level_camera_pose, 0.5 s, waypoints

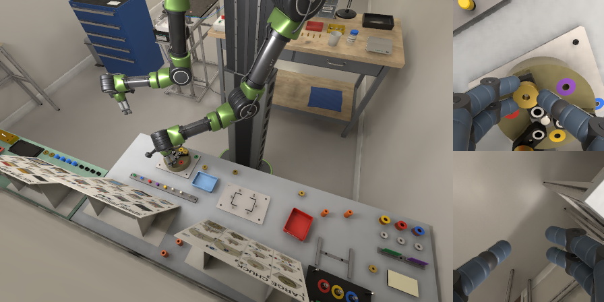R -606 846 915, 1 100 0, 34 0 -94, 34, tips 0 -26 146, 12 25 147, -12 25 146. L -316 869 573, 0 100 0, -58 0 82, 15, tips 0 16 144, 12 -17 146, -12 -15 146. Base. Camera 1808, -4 81 58, 100 4 0
R349711479501600500534500406034t500500500i500500500m500500500 L421717393500600500442500582015t500500500i500500500m500500500 B500500500

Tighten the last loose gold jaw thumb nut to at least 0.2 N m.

Rt500499500m500499500 L421717393500600500481500598000t500479490i500518493m500517493
